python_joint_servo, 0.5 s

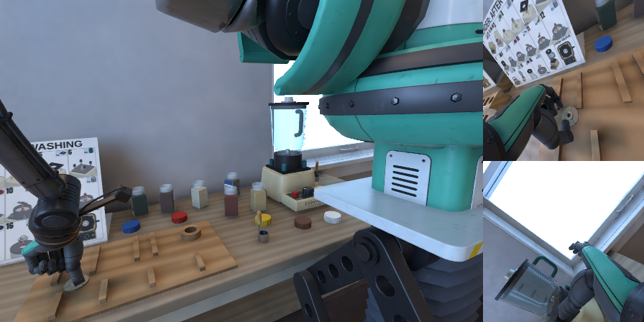R joints 56 98 -99 128 -86 -42 -116, 419 -271 252, 57 82 0, 82 -57 0, 96, tips 15 -33 109, 21 127 110, 4 127 112, -12 127 108, -30 122 87. L joints 29 104 -83 111 2 -25 114, 287 539 17, 0 0 -100, -87 -50 0, 15, tips 17 -26 107, 17 -68 108, 6 -44 74, -10 -40 66, -22 -39 60. Torso joints 331. Base. Camera -214 372 343, 90 -36 -24, -38 -92 -3
right.servo_j([0.981, 1.705, -1.733, 2.238, -1.493, -0.740, -2.019])
right.gripper.move(0.096)
right.move_thumb(0.015, -0.033, 0.109)
right.move_index(0.021, 0.127, 0.110)
right.move_middle(0.004, 0.127, 0.112)
right.move_ring(-0.012, 0.127, 0.108)
right.move_little(-0.030, 0.122, 0.087)
left.servo_j([0.513, 1.820, -1.447, 1.944, 0.034, -0.432, 1.998])
left.gripper.move(0.015)
left.move_thumb(0.017, -0.026, 0.107)
left.move_index(0.017, -0.068, 0.108)
left.move_middle(0.006, -0.044, 0.074)
left.move_ring(-0.010, -0.040, 0.066)
left.move_little(-0.022, -0.039, 0.060)
torso.move(0.331)
base.move(0.000, 0.000, 0.000)

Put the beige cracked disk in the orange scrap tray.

right.move_thumb(0.016, -0.033, 0.109)
right.move_index(0.021, 0.127, 0.109)
right.move_middle(0.004, 0.126, 0.112)
left.servo_j([0.518, 1.791, -1.462, 1.931, 0.011, -0.446, 2.016])
left.move_little(-0.021, -0.039, 0.060)
